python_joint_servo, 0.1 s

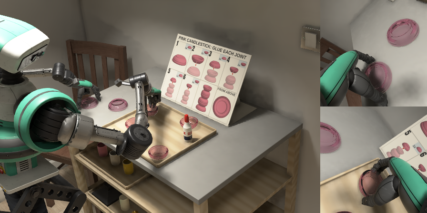R joints 61 23 -54 89 41 -70 21, 590 -16 868, 0 0 -100, 87 50 0, 67, tips 15 3 125, 24 85 126, 6 86 125, -10 40 59, -21 40 53. L joints 25 74 -30 127 43 -63 50, 466 279 855, 1 0 -100, -100 0 -1, 96, tips 15 12 123, 24 -102 126, 6 -106 126, -10 -40 64, -22 -40 58. Torso joints 230. Base. Camera -416 -1325 1821, 55 67 -50, 74 -67 -9
right.servo_j([1.065, 0.402, -0.951, 1.557, 0.724, -1.229, 0.369])
right.gripper.move(0.067)
right.move_thumb(0.015, 0.003, 0.125)
right.move_index(0.024, 0.085, 0.126)
right.move_middle(0.006, 0.086, 0.125)
right.move_ring(-0.010, 0.040, 0.059)
right.move_little(-0.021, 0.040, 0.053)
left.servo_j([0.433, 1.292, -0.523, 2.209, 0.743, -1.101, 0.869])
left.gripper.move(0.096)
left.move_thumb(0.015, 0.012, 0.123)
left.move_index(0.024, -0.102, 0.126)
left.move_middle(0.006, -0.106, 0.126)
left.move_ring(-0.010, -0.040, 0.064)
left.move_little(-0.022, -0.040, 0.058)
torso.move(0.230)
base.move(0.000, 0.000, 0.000)

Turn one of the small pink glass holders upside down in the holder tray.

right.servo_j([1.066, 0.402, -0.950, 1.558, 0.725, -1.231, 0.370])
right.gripper.move(0.052)
right.move_thumb(0.015, 0.016, 0.126)
right.move_index(0.023, 0.078, 0.126)
right.move_middle(0.006, 0.078, 0.124)
right.move_ring(-0.010, 0.041, 0.057)
right.move_little(-0.021, 0.040, 0.052)
left.servo_j([0.437, 1.298, -0.517, 2.217, 0.753, -1.107, 0.870])
left.move_thumb(0.015, 0.011, 0.124)
left.move_index(0.024, -0.106, 0.124)
left.move_middle(0.006, -0.107, 0.126)
left.move_ring(-0.010, -0.040, 0.065)
left.move_little(-0.021, -0.040, 0.059)
